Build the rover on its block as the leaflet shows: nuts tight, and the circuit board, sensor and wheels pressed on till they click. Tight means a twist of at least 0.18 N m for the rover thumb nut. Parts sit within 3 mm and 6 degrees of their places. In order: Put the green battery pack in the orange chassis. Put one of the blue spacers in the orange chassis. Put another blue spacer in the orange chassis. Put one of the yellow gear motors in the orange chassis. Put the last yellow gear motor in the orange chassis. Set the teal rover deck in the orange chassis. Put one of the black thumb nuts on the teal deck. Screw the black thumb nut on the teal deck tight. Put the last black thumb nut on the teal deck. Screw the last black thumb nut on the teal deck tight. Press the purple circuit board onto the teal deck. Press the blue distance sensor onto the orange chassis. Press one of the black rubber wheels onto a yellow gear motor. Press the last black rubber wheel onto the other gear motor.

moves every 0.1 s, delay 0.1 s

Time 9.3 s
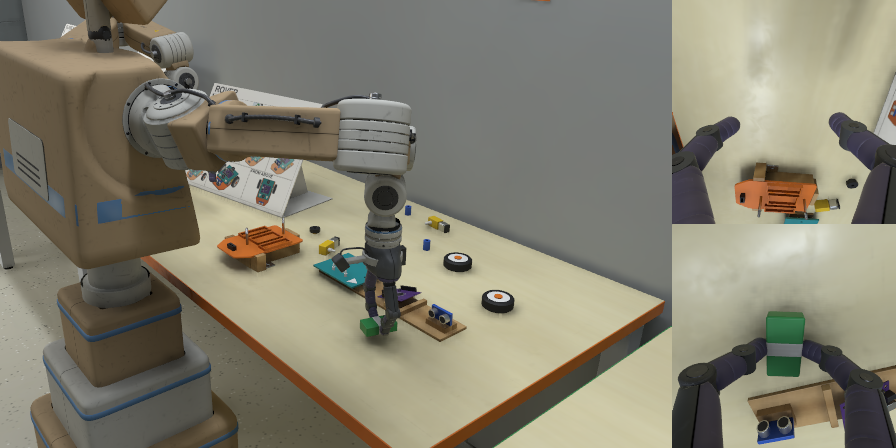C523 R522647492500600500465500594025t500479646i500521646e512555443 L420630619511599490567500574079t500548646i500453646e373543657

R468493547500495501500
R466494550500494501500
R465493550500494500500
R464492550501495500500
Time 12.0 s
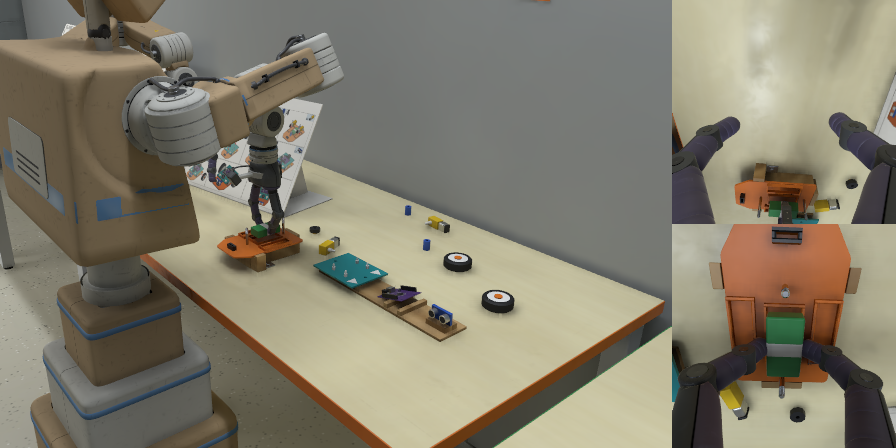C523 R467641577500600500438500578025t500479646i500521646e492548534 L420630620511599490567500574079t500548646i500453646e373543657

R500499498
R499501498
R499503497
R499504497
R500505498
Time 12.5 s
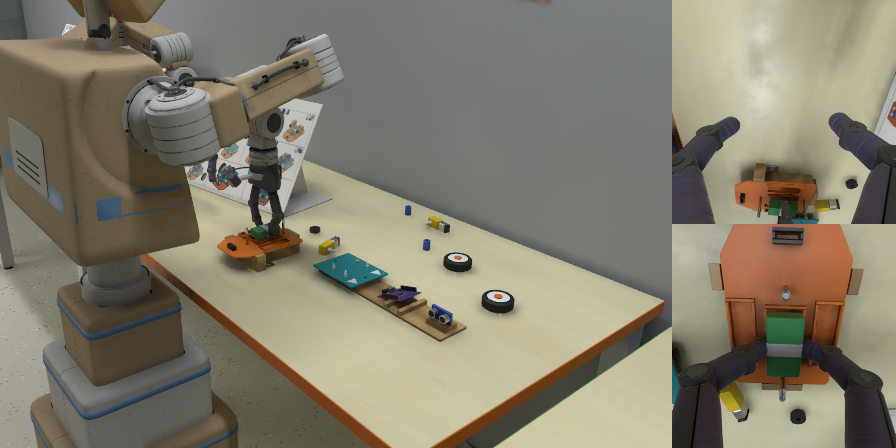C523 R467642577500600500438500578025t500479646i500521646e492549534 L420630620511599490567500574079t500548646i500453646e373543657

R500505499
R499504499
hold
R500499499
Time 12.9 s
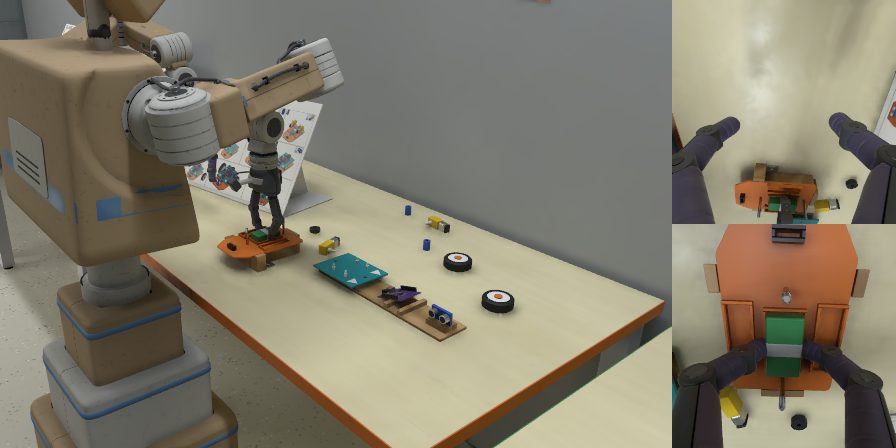C523 R467644577500600500438500578025t500479646i500520646e492550535 L420630620511599490567500574079t500548646i500453646e373543657

hold
hold
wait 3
R500499498t500514495i500481494
Rt500506498i500491498
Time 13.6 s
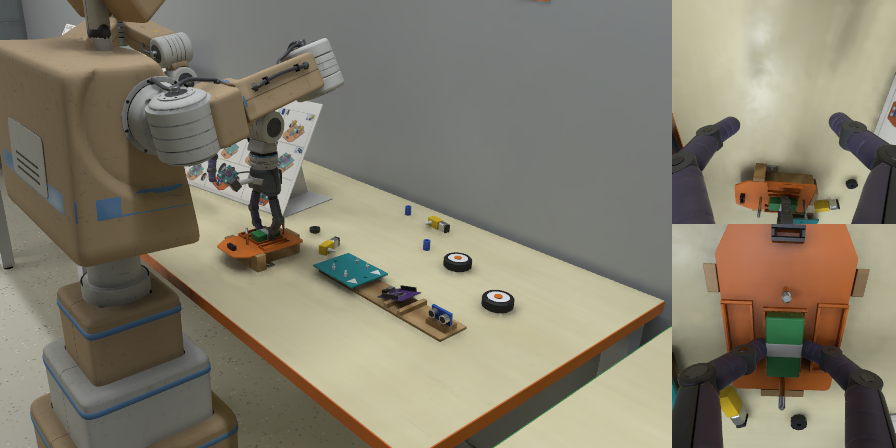C523 R467644577500600500438500578025t500479646i500520646e492550535 L420630620511599490567500574079t500548646i500453646e373543657

Rt500499500i500501500
Rt500497500i500502500
Rt500496500i500504500
Rt500494500i500506500
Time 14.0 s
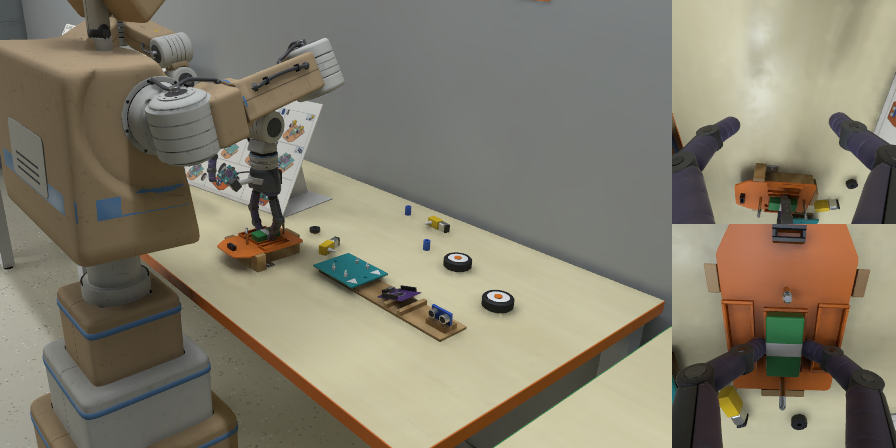C523 R467644577500600500438500578029t500477646i500523646e492550534 L420630620511599490567500574079t500548646i500453646e373543657

Rt500493500i500506500
Rt500493501i500507501
R500499498t500493501i500507501
R500489498t500492501i500507501
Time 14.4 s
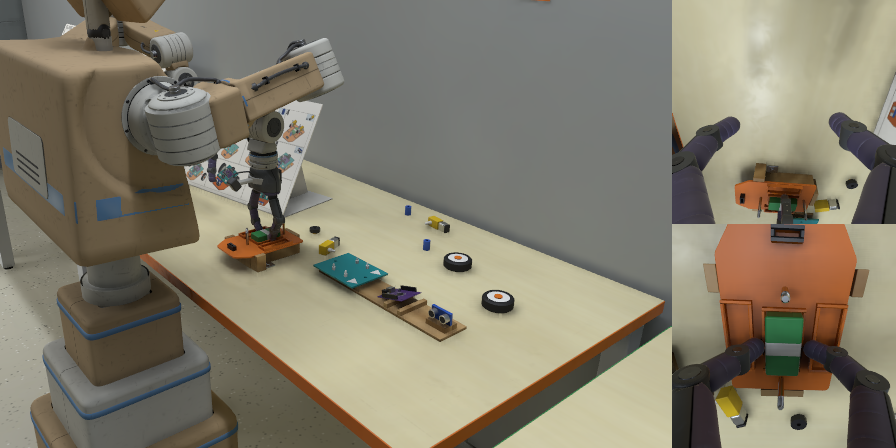C523 R467644577500600500438500578034t500474645i500525646e492550535 L420630620511599490567500574079t500548646i500453646e373543657

R500476498i500507501
R510471499502500499500t500499501i500501501
R524475499503500496500i500498500
R542484500504500494500t500502499i500496499
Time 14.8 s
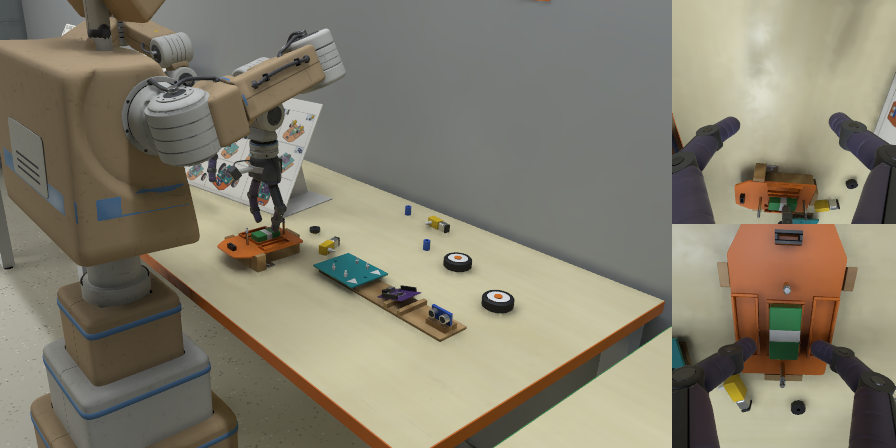C523 R467638577500600500438500578048t500467646i500532647e493545532 L420630620511599490567500574079t500548646i500453646e373543657

R555493501506500492500t500502500i500498500
R563497502507500491500t500504499i500495499
R562499501507500491500t500501500i500499500e516497481
R564500501507500490500t500503499i500495499
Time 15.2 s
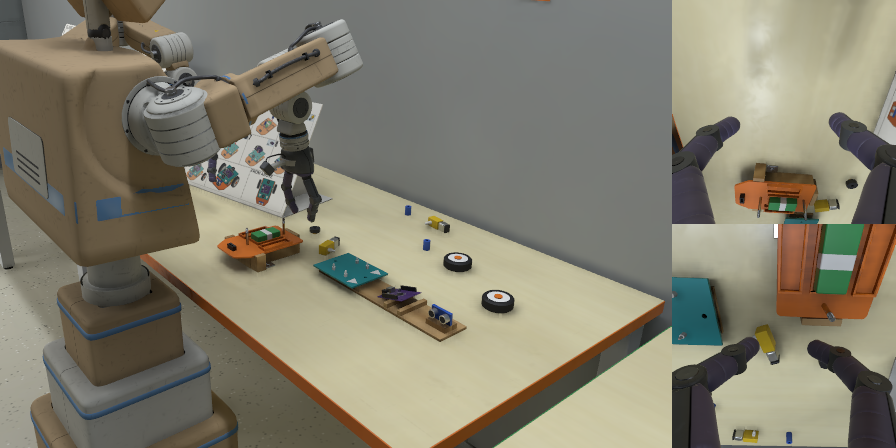C523 R490632578511599509438500578040t500471646i500528646e500542525 L420630620511599490567500574079t500548646i500453646e373543657

R564500501508500490500t500500501i500500501
R562499501508500490500t500503500i500496500
R563498501508500490500t500500501i500501501
R564501501508501490500t500501500
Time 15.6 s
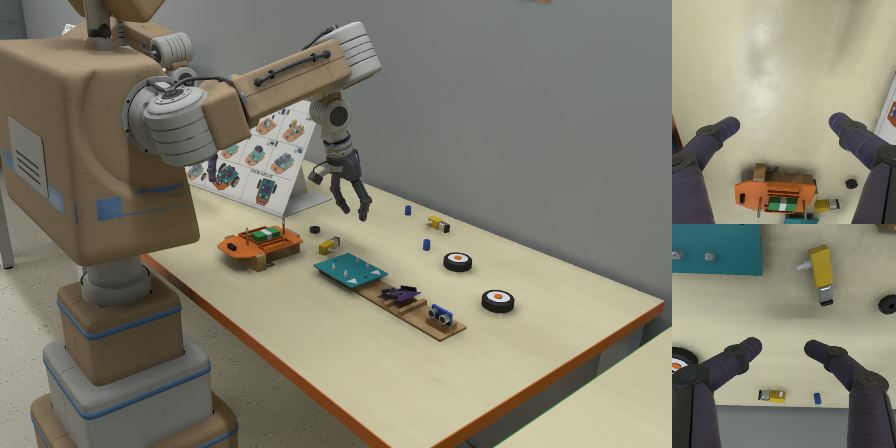C523 R518632579524595519438501578036t500473646i500525646e507542516 L420630620511599490567500574079t500548646i500453646e373543657

R564505501508501490500
R555514501508500490500
R541525501507500491500
R527528501505500493500
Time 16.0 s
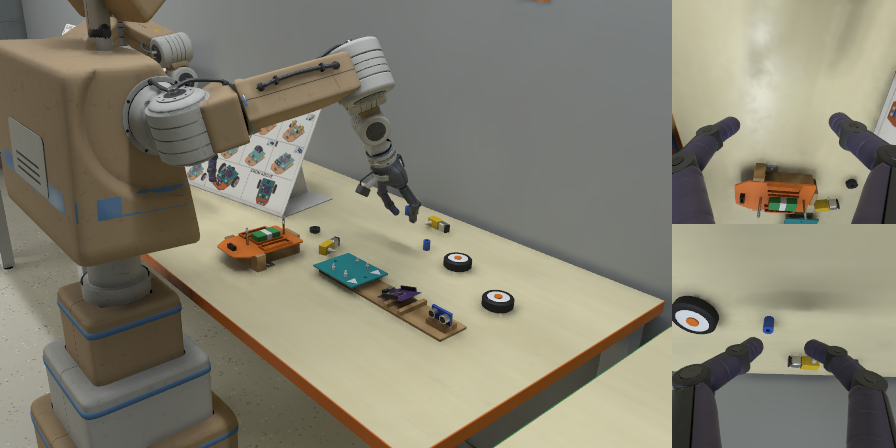C523 R544635580536589528438501579036t500473646i500526647e512548510 L420630620511599490567500574079t500548646i500453646e373543657

R516524502503500496500
R507514503
R501505501
hold
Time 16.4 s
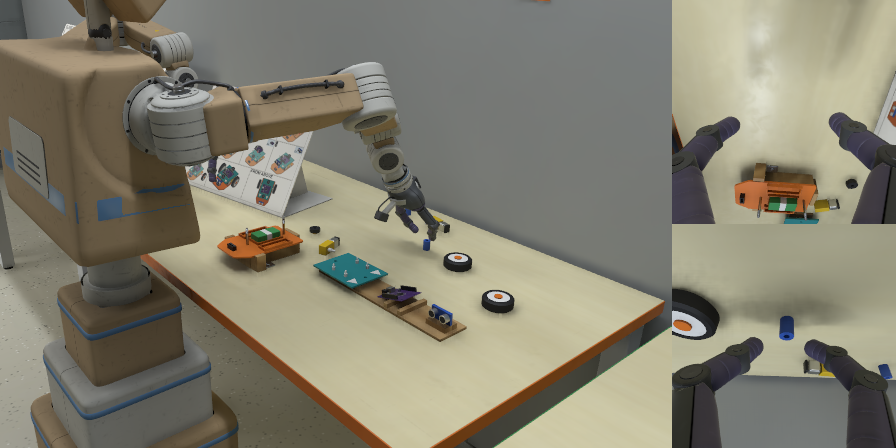C523 R553645581542585531439501579036t500473646i500526647e513557511 L420630619511599490567500574079t500548646i500453646e373543657

hold
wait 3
R498499499
hold
R498499499
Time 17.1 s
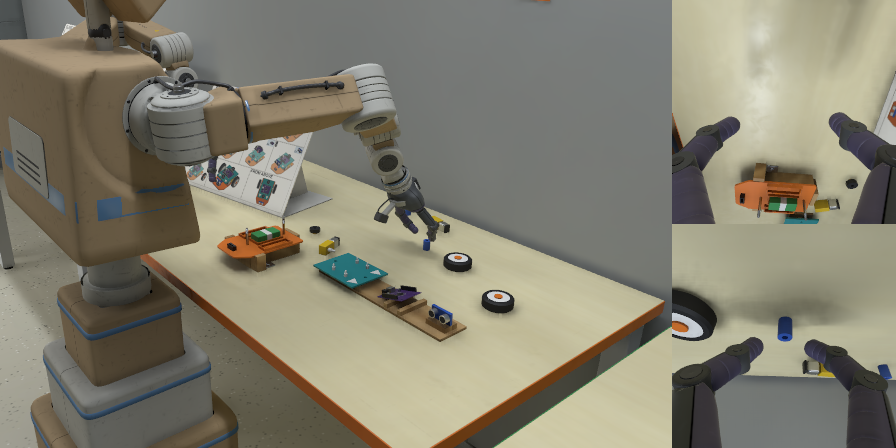C523 R553645581542585532439501579036t500473646i500526647e513557511 L420630620511599490567500574079t500548646i500453646e373543657

hold
hold
R502506502
R505514504501500500500
R507515505e496520507
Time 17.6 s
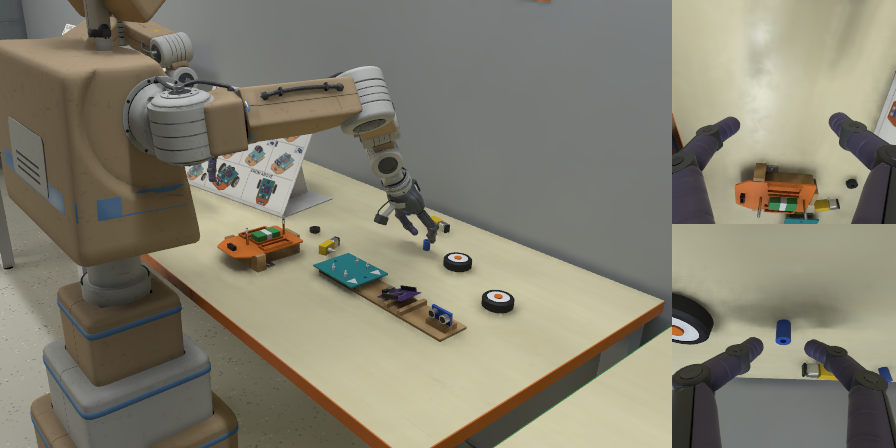C523 R553646582542585532438501579036t500473646i500526647e512558512 L420630619511599490567500574079t500548646i500453646e373543657

R506512504t500505500i500494500e496520506
R503507502e497515504
Rt500505500i500494500
Rt500505500i500494500
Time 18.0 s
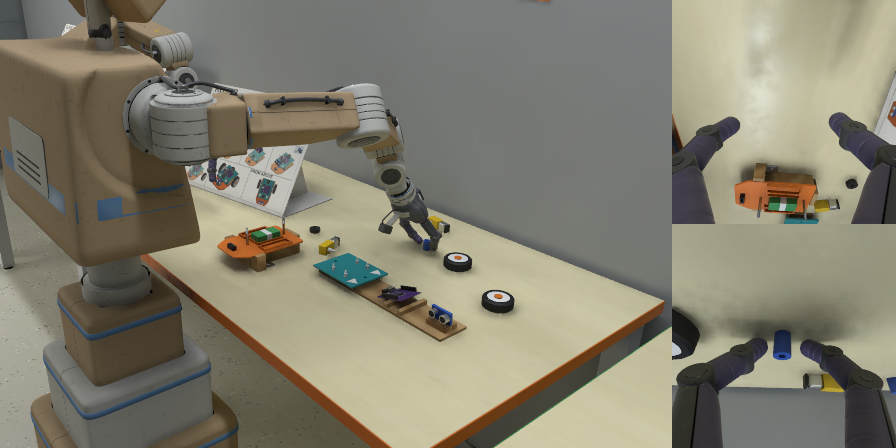C523 R555652584542585532438500579028t500477646i500522647e511565514 L420630620511599490567500574079t500548646i500453646e373543657

Rt500505500i500494500
Rt500505500i500494500
Rt500505500i500494500
Rt500505500i500494500
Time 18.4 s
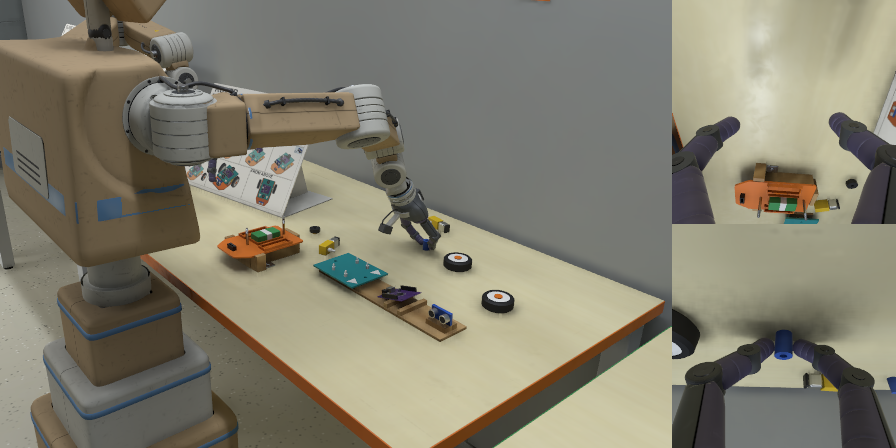C523 R555652584542585532438500579014t500484646i500515647e511565513 L420630620511599490567500574079t500548646i500453646e373543657

R499496498t500501500i500497499
R495486498t500504498i500492496
R488476499t500505497i500491495
R471477499500498500500t500507497i500491496
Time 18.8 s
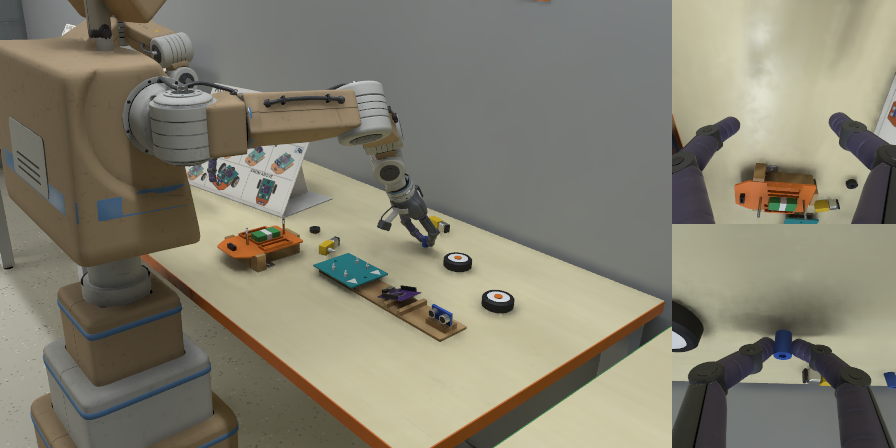C523 R554649584542585533439500579011t500485646i500512647e512564513 L420630620511599490567500574079t500548646i500453646e373543657

R454483497500497500500i500492497
R443485498500496500500e499485501
R439485498499496500500e494486508
R437485499499496501500e492488514
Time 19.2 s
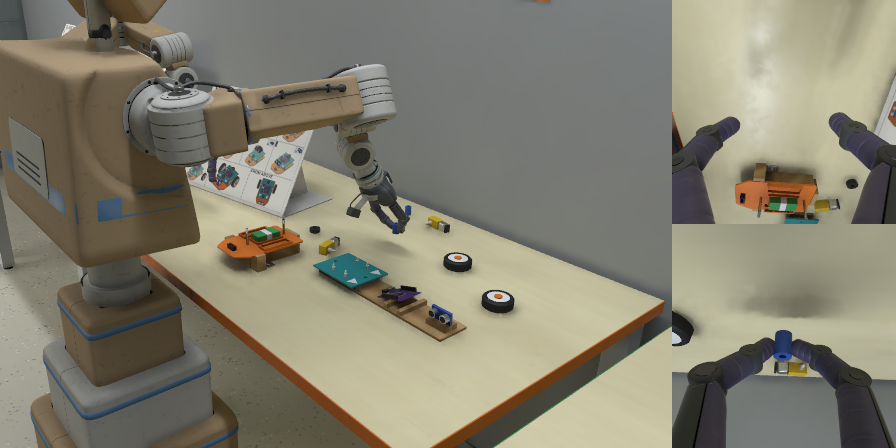C523 R534641583541584535435501576010t500485646i500512646e513557510 L420630619511599490567500574079t500548646i500453646e373543657

R438485499499496501500e488488517
R438487498499496501500e485490522
R436486498500496500500e480489527
R435486499500496500500e472482532
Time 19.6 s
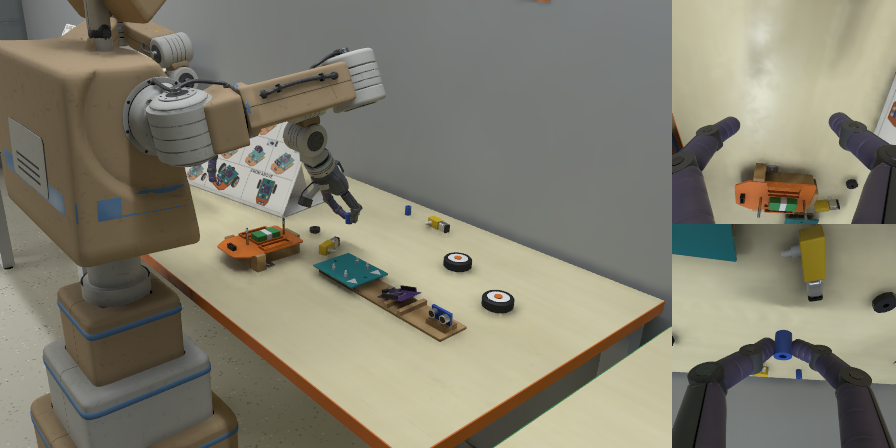C523 R508636583538585537430500572010t500485646i500512646e509551516 L420630620511599490567500574079t500548646i500453646e373543657

R435486500500496500500e460469536
R441487499499496500500e457471533
R451490498499497500500e460476525
R464498498499498501500e470487518
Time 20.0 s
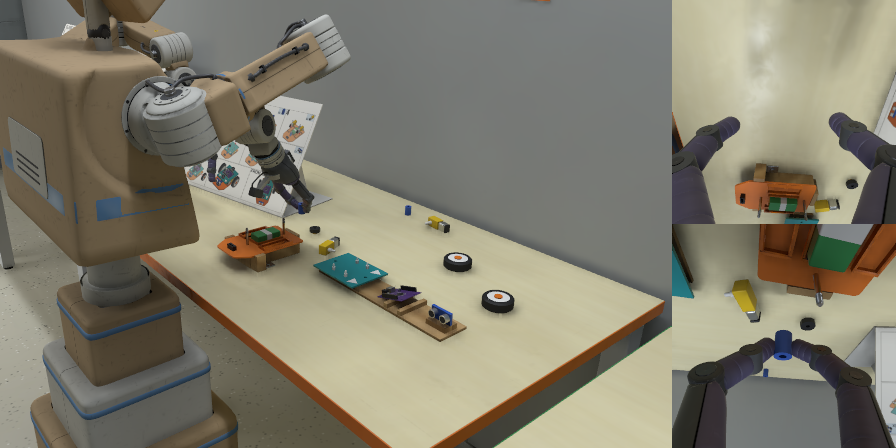C523 R483630584537584539426501567010t500485646i500512646e494541530 L420630620511599490567500574079t500548646i500453646e373543657

R479505497e484499511
R491505498500499501500e495505505
hold
hold
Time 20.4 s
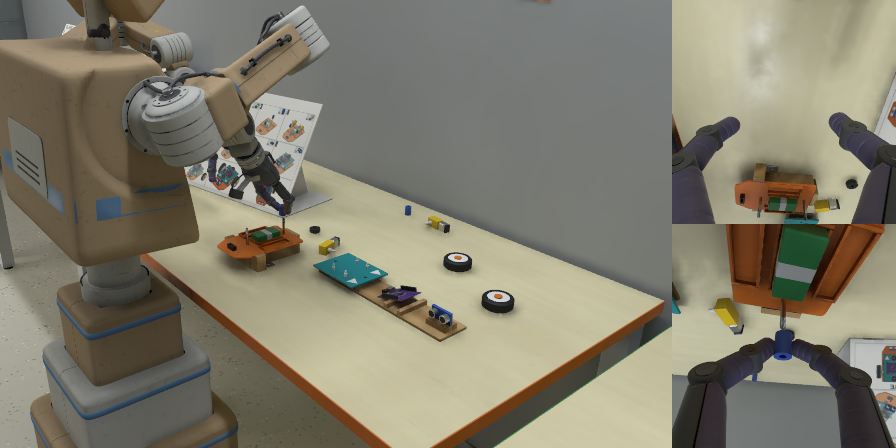C523 R475632583536585539425500566010t500485646i500512646e485538536 L420630620511599490567500574079t500548646i500453646e374543657

hold
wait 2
R501498498
hold
hold
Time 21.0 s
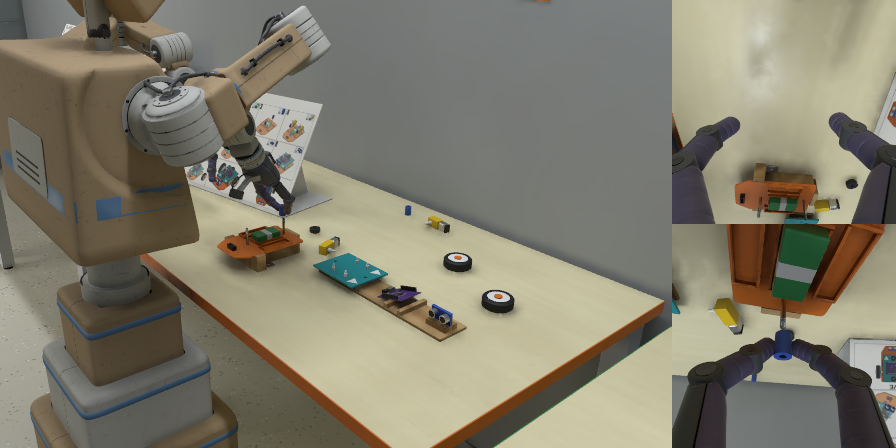C523 R475632583535585540425500566010t500485646i500512646e486538536 L420630620511599490567500574079t500548646i500453646e373543657

hold
R500500499500500499500
R500502499499500499500
R499504499499500499500
R499505499
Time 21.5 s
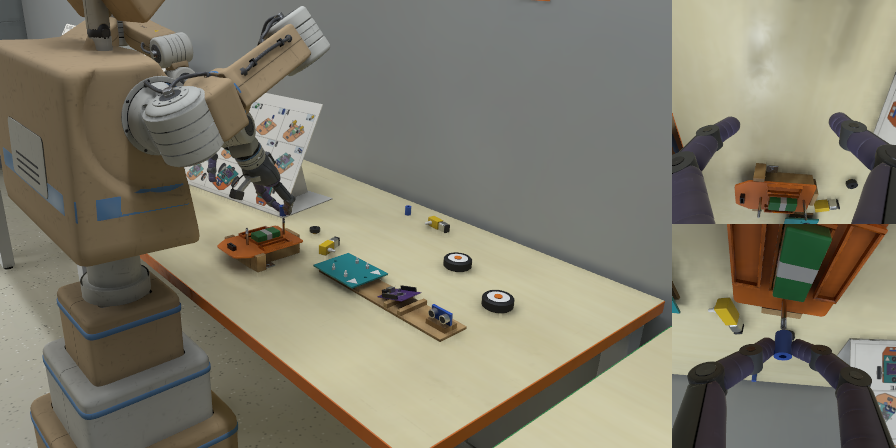C523 R475632583536585539425501566010t500485646i500512646e485538536 L420630620511599490567500574079t500548646i500453646e373543657

R500504499500500499500
R500504498
R500504498
hold
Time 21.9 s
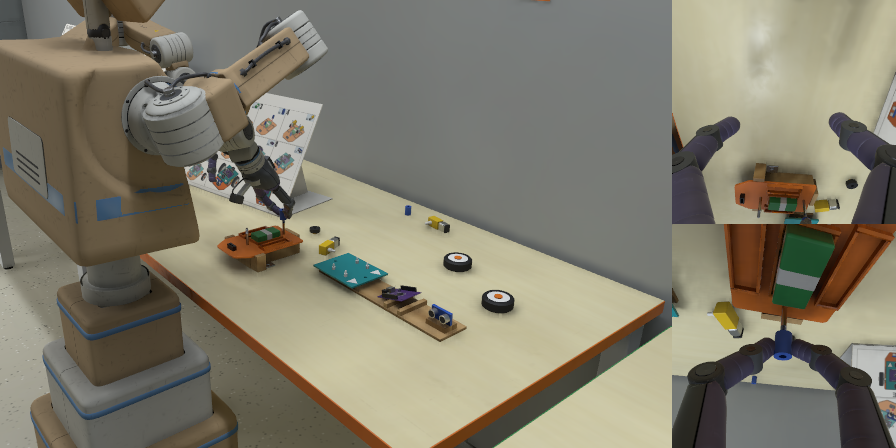C523 R475635583537585539425503566010t500485646i500512646e484540537 L420630620511599490567500574079t500548646i500453646e373543657

hold
R499500499
R499504499
R500509499
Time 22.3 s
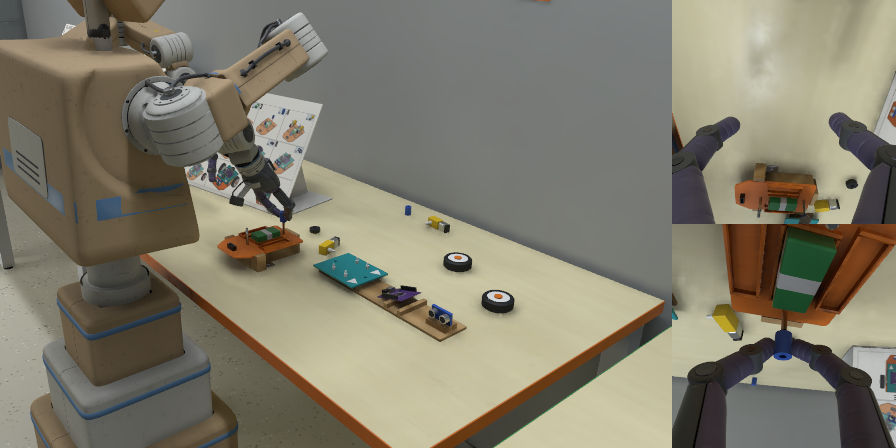C523 R475636583537585539425503566010t500485646i500512646e484541538 L420630620511599490567500574079t500548646i500453646e373543657

R500511498
R499511498
R499510498
R499509499t500505498i500494498
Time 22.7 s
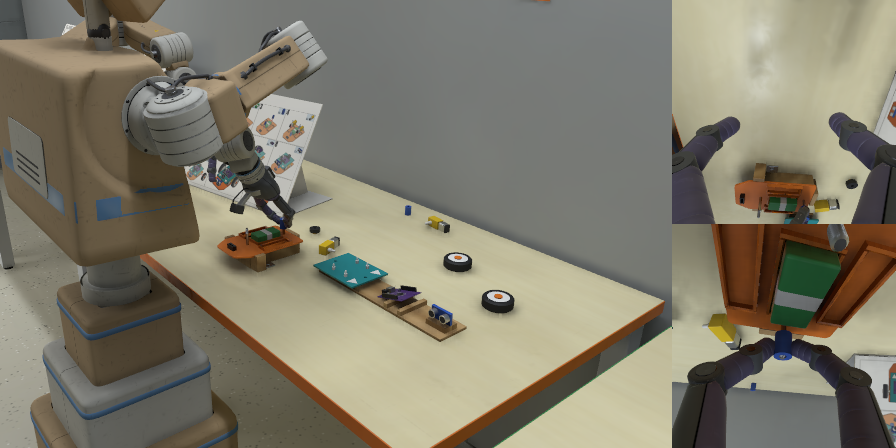C523 R475640583537585539425503566010t500485646i500512646e484545539 L420630620511599490567500574079t500548646i500453646e373543657

R500505499t500502500i500498500
R500502498t500499500i500501500
Rt500497500i500503500
Rt500495500i500505500
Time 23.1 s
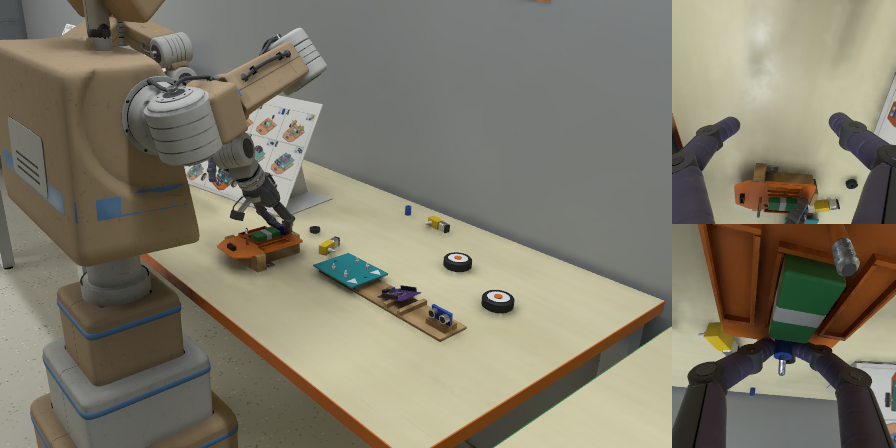C523 R475643583537585539425503566011t500485646i500513647e484547540 L420630620511599490567500574079t500548646i500453646e373543657

Rt500494500i500507500
Rt500497500i500505500
hold
R499496498
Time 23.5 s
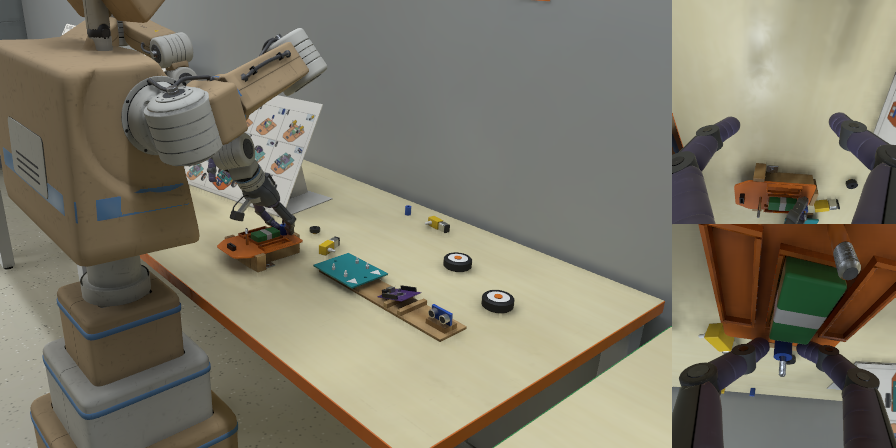C523 R475644583537585539425503566024t500479646i500520647e484547540 L420630620511599490567500574079t500548646i500453646e373543657

R496487491499499500500i500501500
R496479482497495500500t500495500i500505500
R505481467491484501500e524477476
R517486453484473501500t500495500i500505500
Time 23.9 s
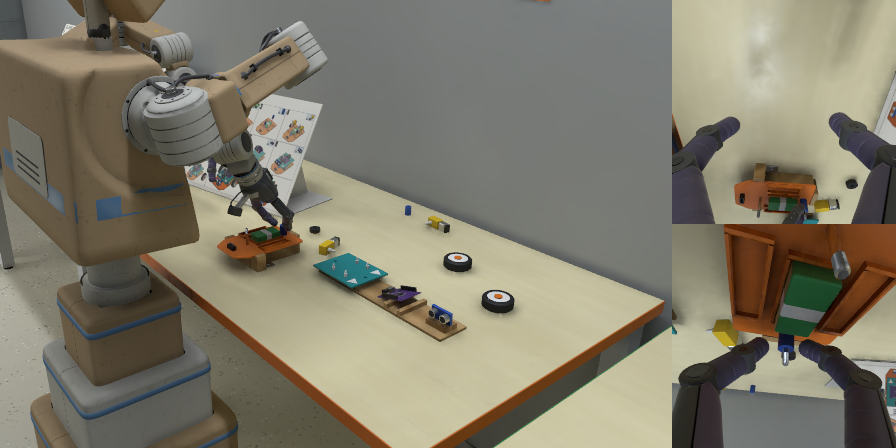C523 R474640581536585538424503565025t500479646i500521647e485543538 L420630620511599490567500574079t500548646i500453646e373543657

R524490445482466501500t500494500i500506500
R526491442482462502500i500505500
R526491440484460504500t500494500i500506500
R525491441486460505500i500505500e538498412
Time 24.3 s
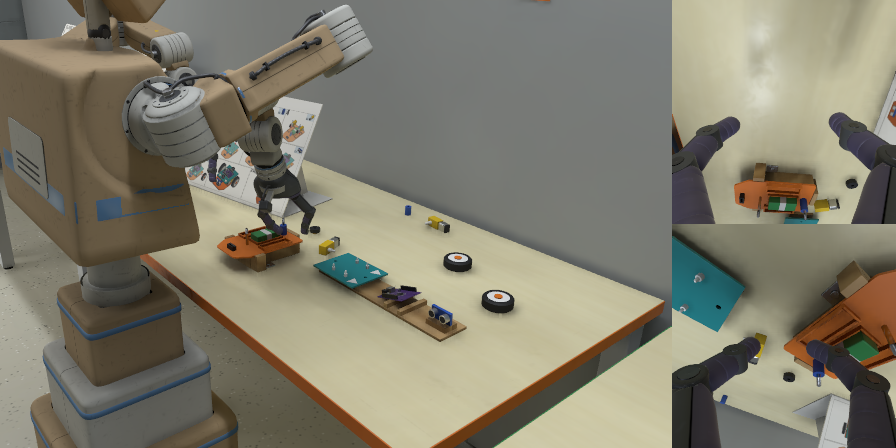C523 R482635558519594529403513521042t500470646i500529647e505536515 L420630620511599490567500574079t500548646i500453646e373543657

R522491445488462506500t500496500i500505500
R519492453490467506500t500496500i500504500
R514494465493475505500
R508496477495483503500
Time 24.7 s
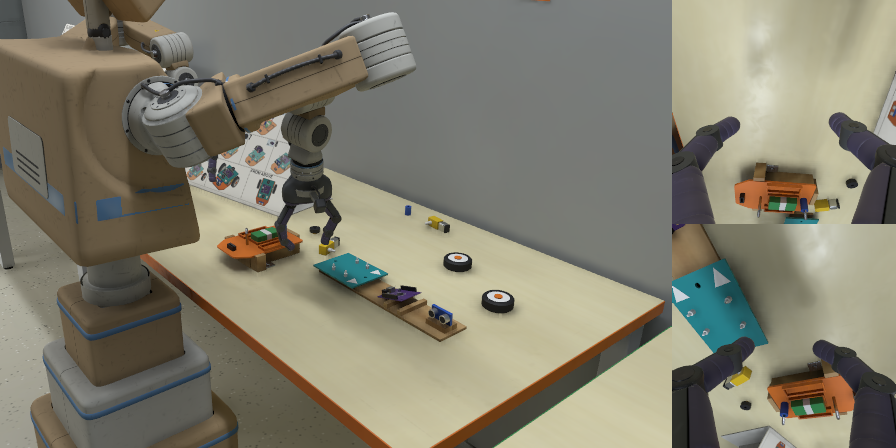C523 R490632535498598518406505466052t500465646i500534647e516536482 L420630619511599490567500574079t500548646i500453646e373543657

R504498487497491501500
hold
hold
hold
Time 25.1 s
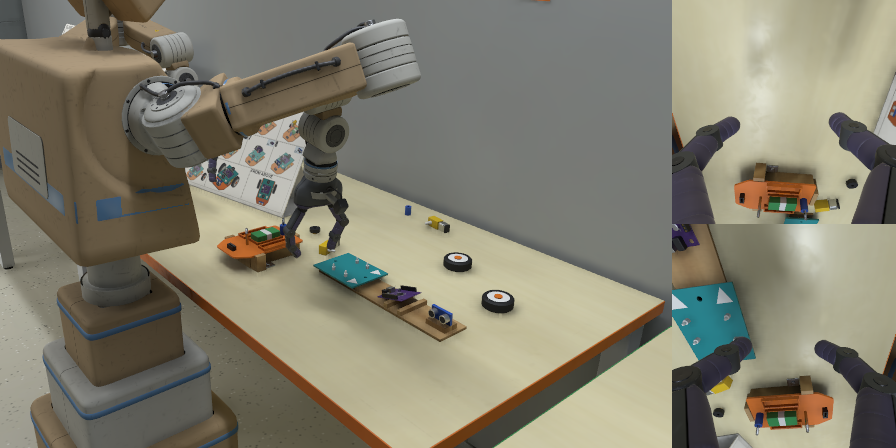C523 R493631528493599513413500451055t500463646i500535647e517536474 L420630619511599490567500574079t500548646i500453646e373543657

hold
B500500499
B500498493
B500494482
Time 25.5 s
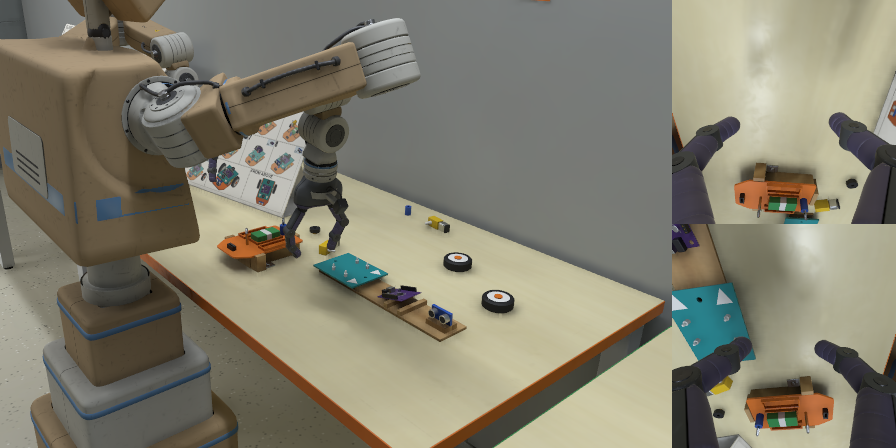C523 R493631528494599513412500452055t500463646i500535647e517536475 L421630619511599490567500574079t500548646i500453646e373543657

B500490469
R500499498 B500486455
B500482444
B500479436
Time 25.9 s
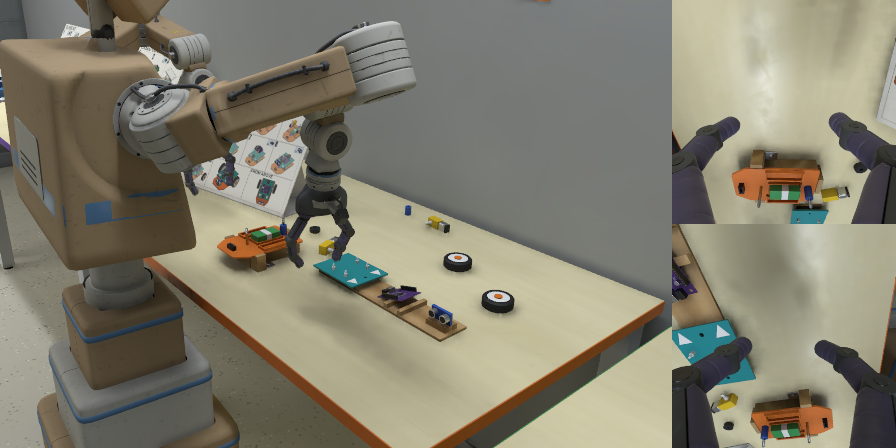C523 R495631514495599513408500461055t500463646i500535647e514536461 L433630613510599489574500567079t500548646i500453646e387543655

B500477429
B500476424
B499476423
B499476425
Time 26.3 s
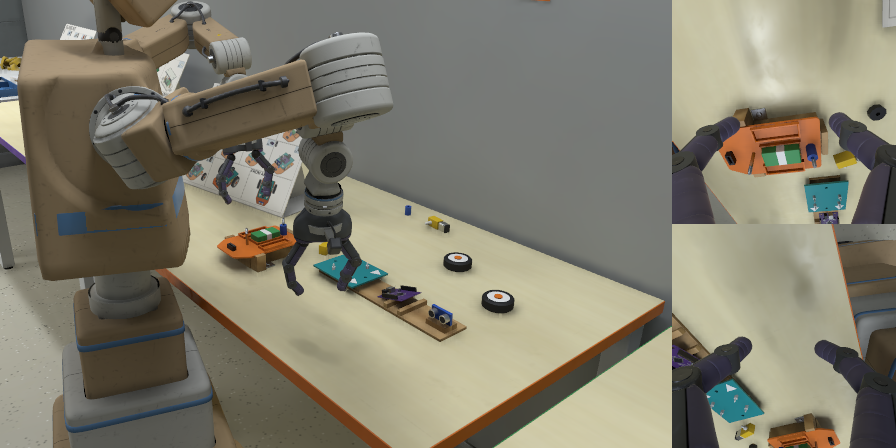C523 R496631486498599514402500482055t500463646i500535647e503536431 L456630595507599487587500550079t500548646i500453646e419543647

B500477427
B500479434
B500481442
B500485454
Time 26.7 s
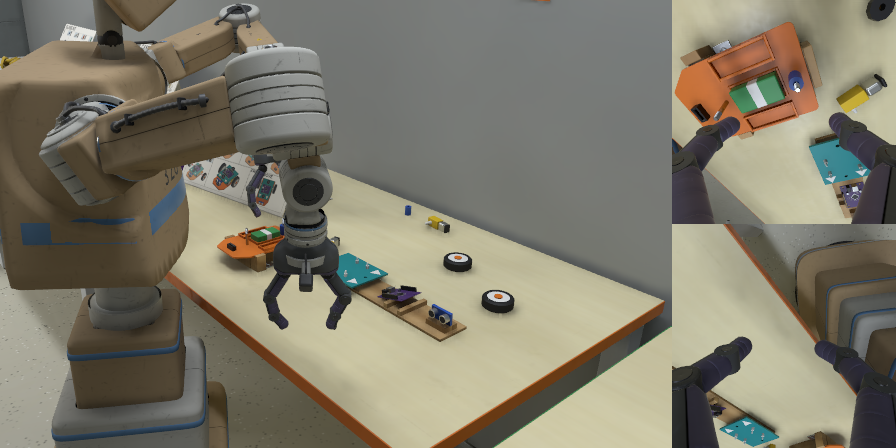C523 R491631459501599514400500502055t500463646i500535647e486536403 L474630574504599486595500531079t500548646i500453646e449543632

B500489466
B500494478
hold
hold
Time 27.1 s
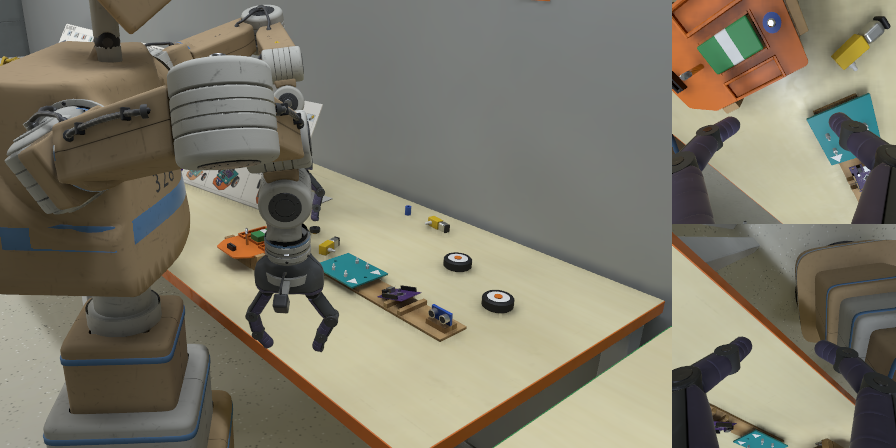C523 R487631448502599514401500511055t500463646i500535647e476536391 L480630564503599486597500522079t500548646i500453646e463543622

hold
hold
L508500510500494498500t500498500i500502500
L519503523500488497500t500494500i500508500
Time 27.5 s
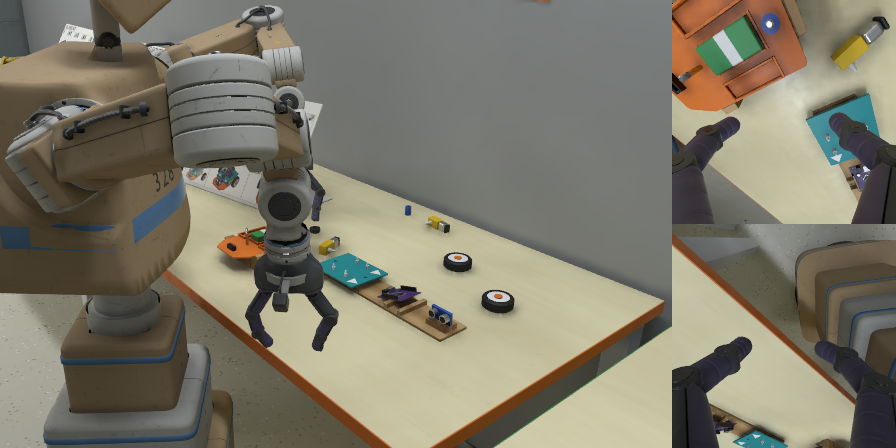C523 R487631449502599514401500511055t500463646i500535647e475536391 L481630565503599486597500523079t500548646i500453646e464543622

L529505535500482495500t500495500i500505500
L535506541500479494500t500492500i500511500
L538506545499476493500t500481497i500527495
L537507545498476492500t500496500i500505500
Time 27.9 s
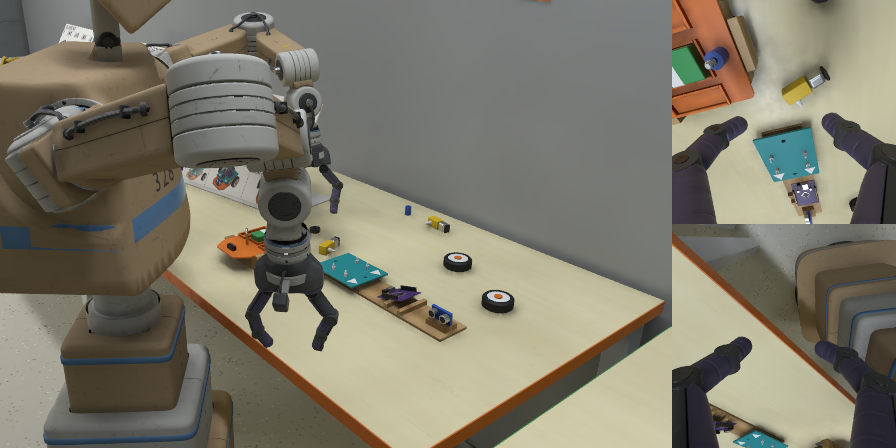C523 R487631449502599514401500511055t500463646i500535647e475536391 L495633580514598487587494548060t500539646i500462646e457547629

L538508546498476492500t500499501i500501501
L538507545497477492500t500501502i500494502e490509508
L538506545496477492500e492507506
L539505545495477491500t500496500i500501500
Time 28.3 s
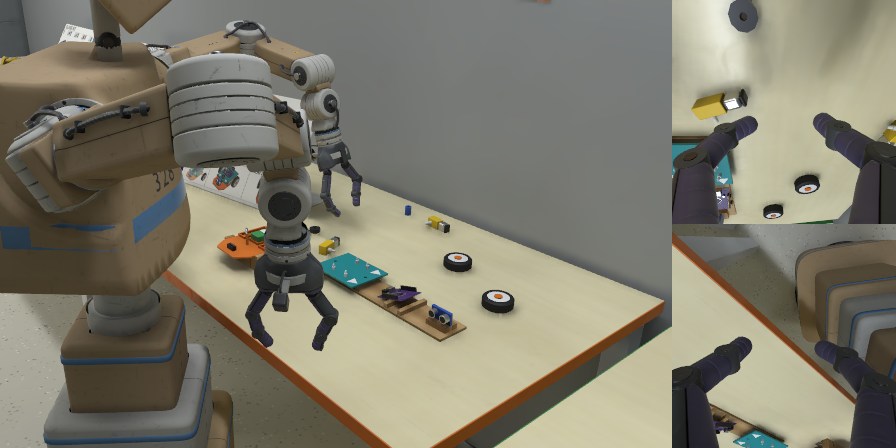C523 R487631449502599514401500511055t500463646i500535647e475536391 L512637599527596490565490576048t500533646i500469647e451552634

L540505545493477491500t500495499i500509499
L538505544493477490500t500496500i500504500
L538505545493477490500t500491498i500511497
L538504544493478491500t500498500i500500501
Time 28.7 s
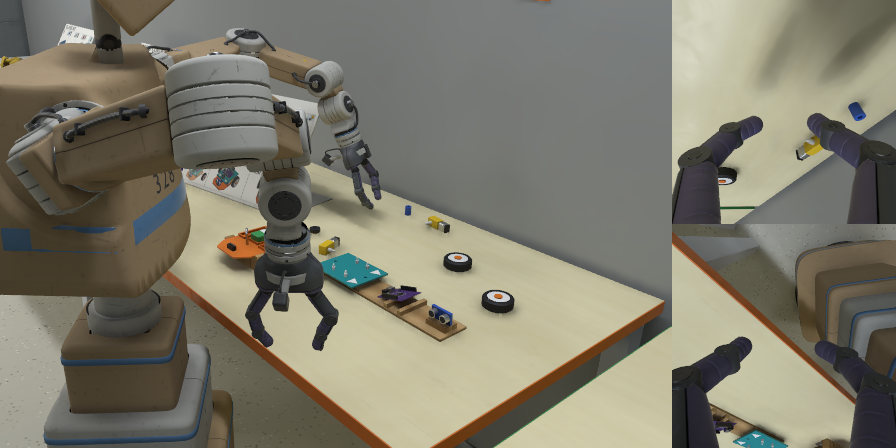C523 R487631449502599514401500511055t500463646i500535647e475537391 L529640619541591492534493594038t500528646i500474646e450556636

L533504539494480492500i500499501
L529504533495483492500
L523507521497488494500
L516509509499494497500i500499500
